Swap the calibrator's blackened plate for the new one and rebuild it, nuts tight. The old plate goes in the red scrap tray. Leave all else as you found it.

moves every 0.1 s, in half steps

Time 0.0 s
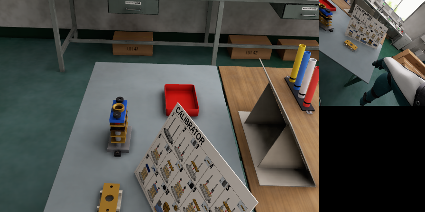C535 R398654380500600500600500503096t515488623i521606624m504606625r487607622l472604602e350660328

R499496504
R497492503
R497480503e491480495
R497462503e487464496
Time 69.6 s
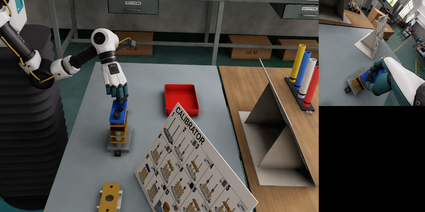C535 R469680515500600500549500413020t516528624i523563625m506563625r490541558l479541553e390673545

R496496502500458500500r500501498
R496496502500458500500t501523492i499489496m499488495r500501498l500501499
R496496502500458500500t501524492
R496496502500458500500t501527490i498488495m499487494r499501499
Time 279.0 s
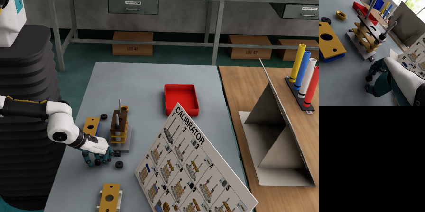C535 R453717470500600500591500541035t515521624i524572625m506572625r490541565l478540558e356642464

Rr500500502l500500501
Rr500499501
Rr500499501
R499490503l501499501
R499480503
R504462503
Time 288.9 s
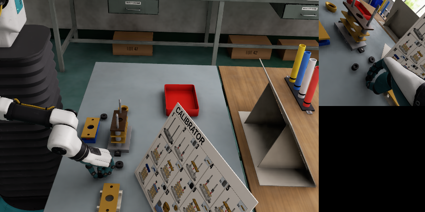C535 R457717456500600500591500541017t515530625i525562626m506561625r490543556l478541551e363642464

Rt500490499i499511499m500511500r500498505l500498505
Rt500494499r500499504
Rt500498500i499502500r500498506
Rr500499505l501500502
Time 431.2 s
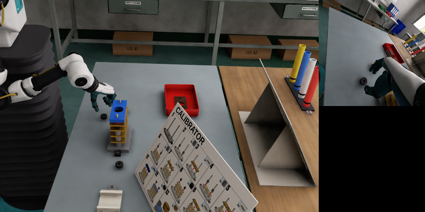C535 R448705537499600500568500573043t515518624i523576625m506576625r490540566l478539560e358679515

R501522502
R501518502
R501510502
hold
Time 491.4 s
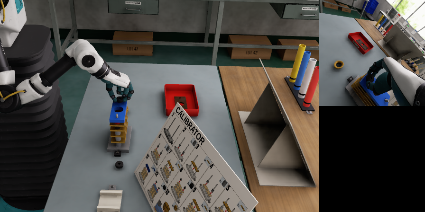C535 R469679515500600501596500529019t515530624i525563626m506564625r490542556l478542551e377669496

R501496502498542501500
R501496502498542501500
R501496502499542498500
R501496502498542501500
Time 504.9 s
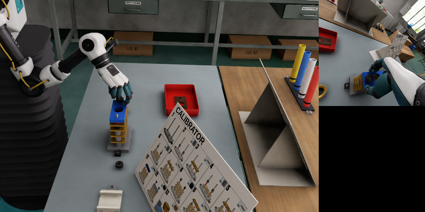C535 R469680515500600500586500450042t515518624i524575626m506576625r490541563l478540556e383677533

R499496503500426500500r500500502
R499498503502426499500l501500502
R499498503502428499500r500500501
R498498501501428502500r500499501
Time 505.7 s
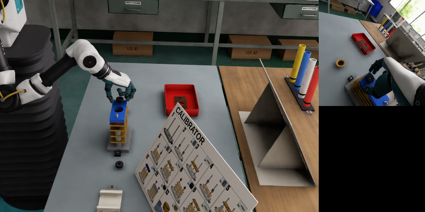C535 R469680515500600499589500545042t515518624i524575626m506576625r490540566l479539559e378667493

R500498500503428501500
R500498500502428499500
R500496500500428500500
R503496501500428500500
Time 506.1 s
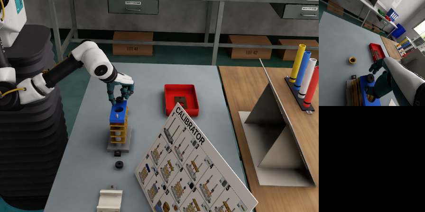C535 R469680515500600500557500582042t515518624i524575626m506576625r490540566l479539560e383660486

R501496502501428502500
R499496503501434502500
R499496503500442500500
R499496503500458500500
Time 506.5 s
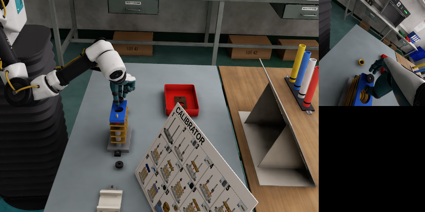C535 R469680515500600500516500599042t515518624i524575626m506576625r490540566l479539560e394658491

R498496501500472500500
R498496501500486500500
hold
hold
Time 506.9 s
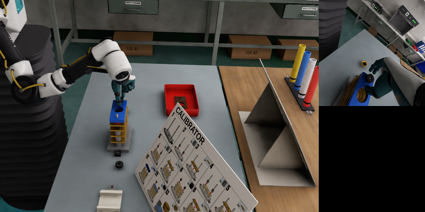C535 R469680515500600500502500600042t515518624i524575626m506576625r490540566l479539560e398657493

hold
Rt500504501i500494500m500495501
Rm500495501
Rt500504500i500494500m500495500
Rt500505500i500494500m500494500
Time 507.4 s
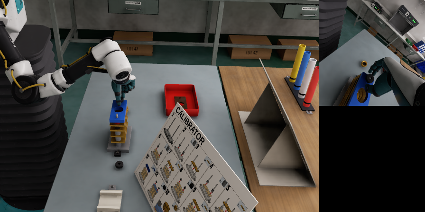C535 R469680515500600500503500600032t515523624i524569626m506570626r490540566l479539560e398657493

Rt500505500i500494500m500494500
Rt500504500i500494500m500494500
Rt500505500i500494500m500494500
Rt500505500i500499500m500494500
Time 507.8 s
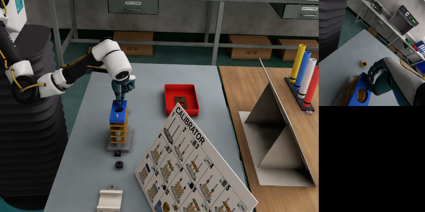C535 R469680515500600500503500600022t515526625i524564626m506564626r490540566l479539560e398657493

Rt501510498i499494498m500495498r500501499l500500499
Rt502521493i498489496m500491495r500500497l501500498
R496498502500502500500t503529488i498484494m499487492l501500497
R496496502500508500500t502527489r500500497
R496496502500516500500t502528489i497483494m499486494r500500497l501500497
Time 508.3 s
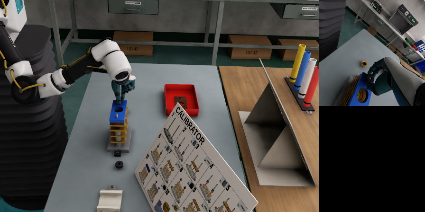C535 R469680515499600500505500600019t515529624i524563625m505563625r490540563l479539557e397657493

R496494502499524498500r500500497
R498496501499532498500r500500497l500500498
R498496501500538500500r500500497l500500498
R498496501500540500500
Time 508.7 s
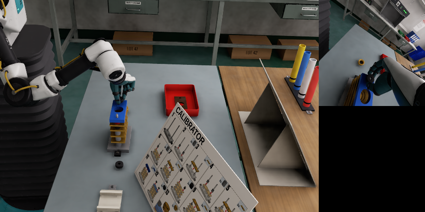C535 R469680515500600500524500597019t514529624i524563625m505563625r490540559l479539554e392658489

R498496501500542500500t505528490r500501498l500501498
R500496500499542498500
R500496500500542500500
R498496501500542500500r499501499l500501499
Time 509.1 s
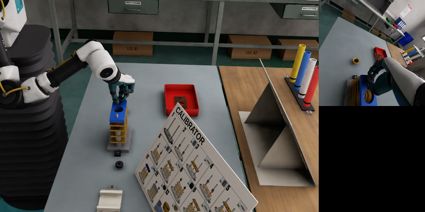C535 R469680515500600501550500586019t514529624i524563626m505563625r490541558l479540552e385659486

R498496501500542500500
R498496501497542499500
R501496502497542499500r500501499l500501499
R501496502500542500500
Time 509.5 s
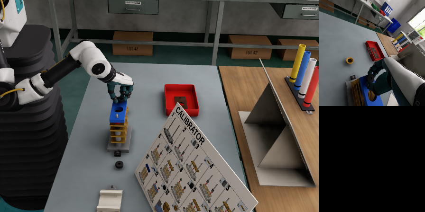C535 R469680515500600500573500568019t515529624i524563626m505562625r490541557l478541551e380662486

R500496500500540500500
R500496500500542500500
R499496503498542501500
R499496503498542501500
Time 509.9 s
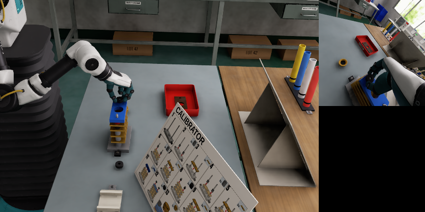C535 R469680515500600501589500545019t515529624i524563626m505562625r490542556l478542551e378666491

R498496501497540499500
R498496501499540498500
R499498503500542500500
R499498503500542500500
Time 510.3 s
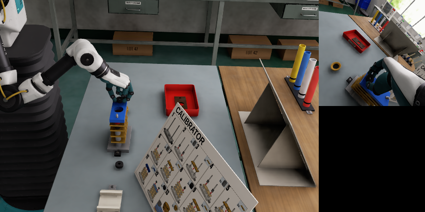C535 R469680515500600501598499519018t515529624i524563626m505562625r490542556l478542551e377671502

R499496503498542501500
R498498501498542501500
R498498501498542501500
R498498501498540501500
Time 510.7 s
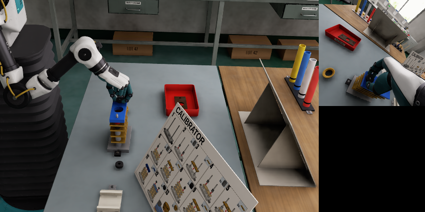C535 R469680515500600501600500490018t515529624i524563626m505562625r490542556l478542551e378676515

R498498501498540501500
R498498501500542500500
R499496503500544500500
R499496503498542501500
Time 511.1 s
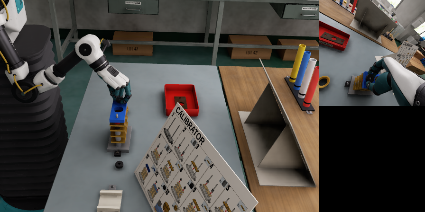C535 R469680515500600501593500463018t515529624i524563626m505562625r490542556l478542551e381677527

R501496502498542501500
R500496500498542501500
R498496501500542500500
R498496501500540500500
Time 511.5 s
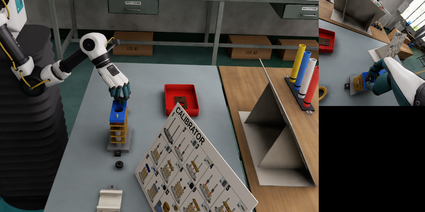C535 R469680515500600500579500438018t515529624i524563626m505562625r490542556l478542551e384676537

R498498501500542500500
R498498501498542501500
R499496503498542501500t503529489m501488495r500501499
R499496503500540500500
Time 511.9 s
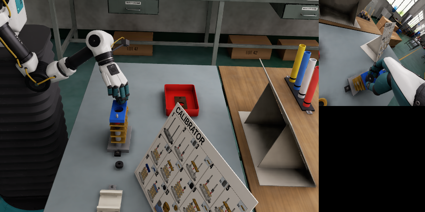C535 R469680515500600500558500419018t515529624i524563626m505562625r490542556l478542551e388674543

R498498501500542500500
R498496501500542500500
R498496501500542500500
R498496501500540500500
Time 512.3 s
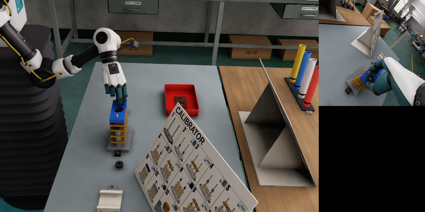C535 R469680515500600500533500406019t514528624i524562625m506562625r490543556l478542551e392672546

R498498501500536500500
R498498501500530500500
R498498501500520500500
R498498501500512500500
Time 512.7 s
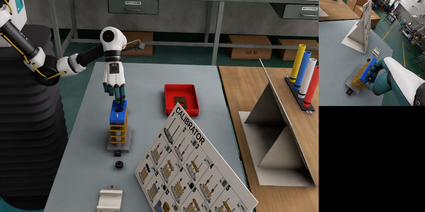C535 R469680515501600500513500401019t514528624i524562625m506562625r490543556l478542551e396670546

hold
hold
hold
R496498502500492500500t503515496i499492498m500494498
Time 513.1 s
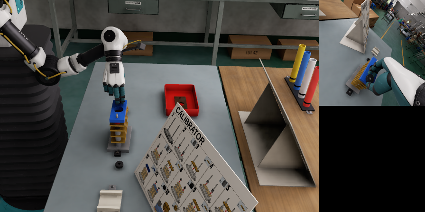C535 R469680515500600500511500401019t514528624i524562625m506562625r490543556l478542551e396670546

R496498502500482500500t499500500i500499500m500499500
R497498504500466500500t500498500i500502500m500502500
R499498503500452500500t499496500i499504500m500504500
R497498504500438500500t500491499i500511499m500511499r500499502l500499501
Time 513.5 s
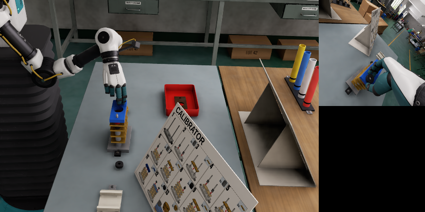C535 R469680515500600500535500406026t514525625i524566626m506566626r490543556l478542551e392672546

R496496502500430500500t500489499i499513499m500514499r500498506l501498505
R496496502500426500500t501494500i500508500m500509500r500499504l500499504
R498496501499426498500t501499500m500503500r500497504l501498504
R499496503499426498500r500499505l500499504
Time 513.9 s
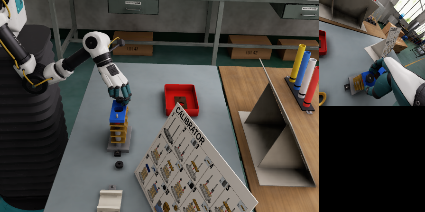C535 R469680515500600500576500435044t515517624i524576626m506576625r490540561l479539555e385676540

R498496501499428498500i500499500m500499500
R498496501500428500500l500501503
R498496501502426499500r500500502l501500502
R499496503502426499500r500500501
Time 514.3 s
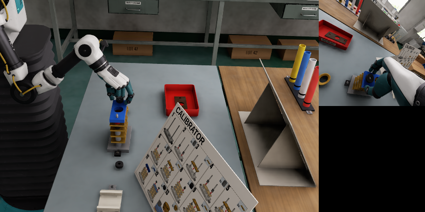C535 R469680515500600500598500479042t515518624i524575626m506576625r490540566l479539559e380677524

R499496503502428499500
R499496503501428502500
R499496503501426502500
R499498503502426499500
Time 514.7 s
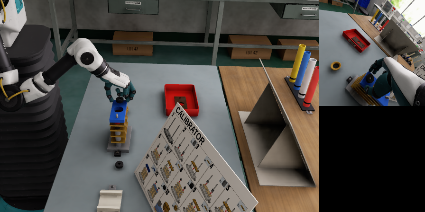C535 R469680515500600499596500528042t515518624i524575626m506576625r490540566l479539560e378671502

R498498501502426499500
R500498500502428499500
R501496502503428501500
R501498502501428502500
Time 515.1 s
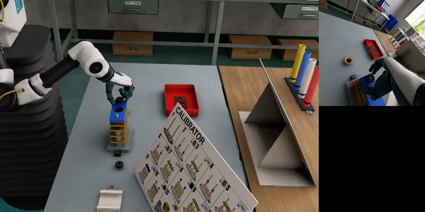C535 R468680515500600500571500570042t515518624i524575626m506575625r490540566l479539560e379662487

R503496501500428500500
R503496501500428500500
R501496502502428499500
R499496503503432501500
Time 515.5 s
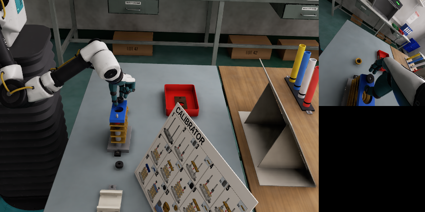C535 R469680515500600500529500596042t515518624i524575626m506575625r490540566l479539560e389659488

R498496501500442500500
R499496503500458500500
R499496503500474500500
R497496504500486500500
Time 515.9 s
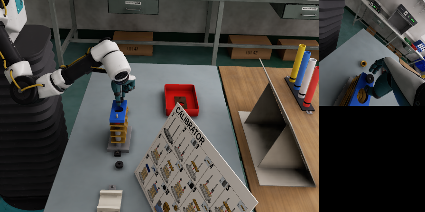C535 R469680515500600501504499600042t515518624i524575626m506575625r490540566l479539560e397657493

hold
R498496501
hold
hold
Rt500504500i500495500m500495500
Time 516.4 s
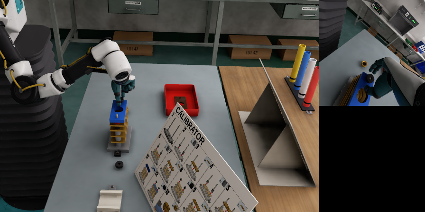C535 R469680515500600501502499600042t515518624i524575626m506575625r490540566l479539560e397657493

hold
Rt500504500i500495500m500495500
Rt500504500i500495500m500495500
Ri500495500m500495500
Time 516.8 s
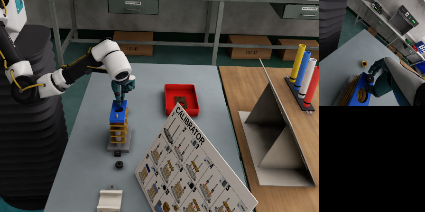C535 R469680515500600501503499600030t515523624i524568626m506568625r490540566l479539560e397657493

Rt500503500i500494500m500495500
Rt500503500i500494500m500495500
Rt500503500i500497500m500495500
Rt500504500i500500499m500495500
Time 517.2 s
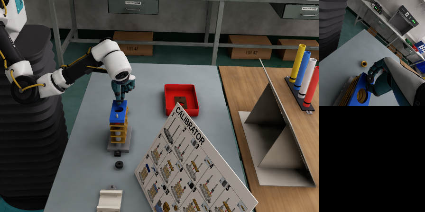C535 R469680515500600501502499600023t515526624i524564626m506563626r490540566l479539560e397657493

Rt500506499i499494499m500497499
Rt502520494i498487496m499491495r500501498l500500498
Rt503529490i497482495m499486493r500500497l500500497
Rt503529489i497483494m499485493r500500497l501500497
Rt503526490i498484494m500487494r500500497l501500497
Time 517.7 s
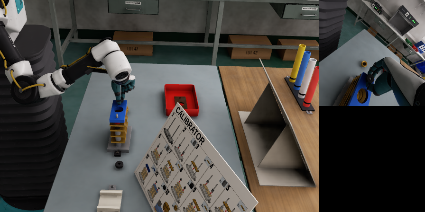C535 R469680515500600501502499600019t515528624i524563626m506562625r490540563l479539557e397657493

R498496501498504501500t503526490i498484494r500500497
R498496501498508501500r500500497l500500498
R496496502500516500500t503528490i496484494m499486494r500500497l500500498
R496496500500524500500t503527490m499487494l500500498
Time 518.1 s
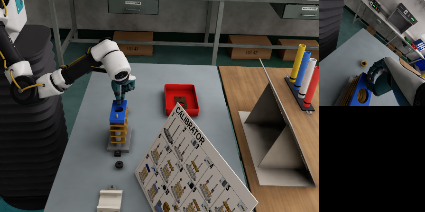C535 R469680515499600500508500600019t515528624i524562626m506562625r490540560l479539554e396658492

R497496499500532500500t503526490i497485494r500501497l500501498
R498496501499538498500t503528489i498483494m500486494
R498496501499540498500t504532487i497481493m500484493l500501499
R498496501500542500500t504535484i496479491m500483491r499501499l500501499
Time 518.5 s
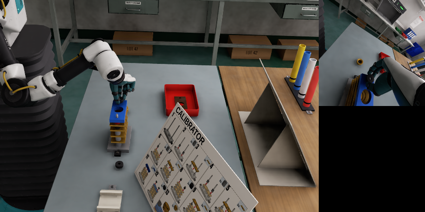C535 R469680515500600500531500595019t515529624i524562626m506562625r491541557l479540552e390658488

R498496501500542500500t505537483m499481490
R498496501500542500500i497478491r499501499l500501499
R498496501499542498500m500482491r500502499
R498496501500542500500
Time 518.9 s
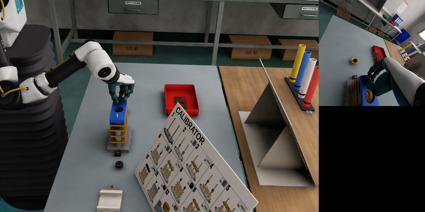C535 R469680515500600501556499583018t516529624i524562626m504562625r490542556l478541551e384659486

R498496501498542501500t503533485i497480491m502484492l500501500
R496496502498542501500t504534484i496479491
R496496502499542498500t504536483m498481491
R496496502500542500500
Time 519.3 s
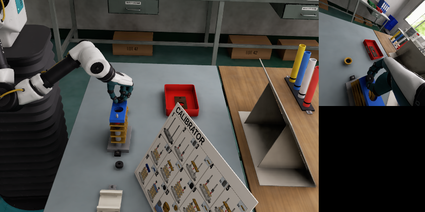C535 R469680515500600501577500564018t514529623i525562625m508563625r490543556l478542551e379662487

R496496502500542500500
R496496502498542501500
R496496502498542501500
R496496502498542501500t507536483m496480490
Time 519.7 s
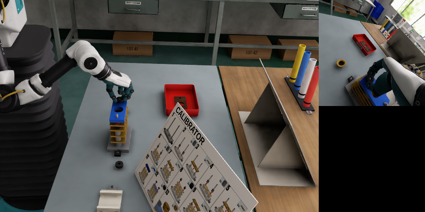C535 R469680515500600501592500539018t514529623i525562625m509563625r490543556l478542551e377667494

R496496502498542501500
R499496503500542500500
R499496503500542500500t505531487i496481493m502485493
R499496503498542501500t505534484i496479491m503486492
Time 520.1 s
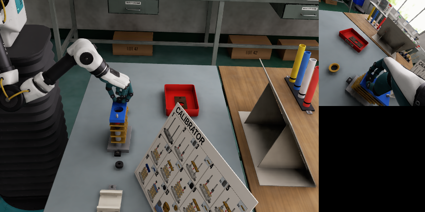C535 R469680515500600501599500512017t516529623i525563626m503560624r490543556l478542551e377673505

R499496503498542501500t505533485m502486493
R498496505498542501500t505534484i495478491
R498496505500542500500t505536483i494478491m500484492
R500496504500542500500
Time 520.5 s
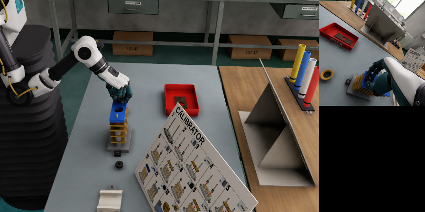C535 R469680515500600500599500483017t515529623i526562626m505561624r490543556l478542551e379676519

R499496503500540500500
R500496504498542501500
R500496504498542501500
R500496504500542500500
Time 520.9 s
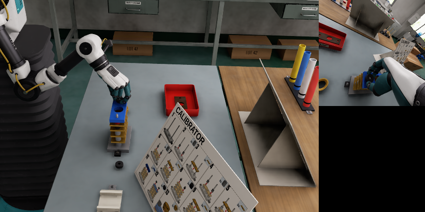C535 R469680515500600500590500456017t514529623i526562625m506561625r490543556l478542551e382677530

R500496504500540500500
R500496504500542500500t507536483i494477490
R500496504498542501500
R502496504500542500500
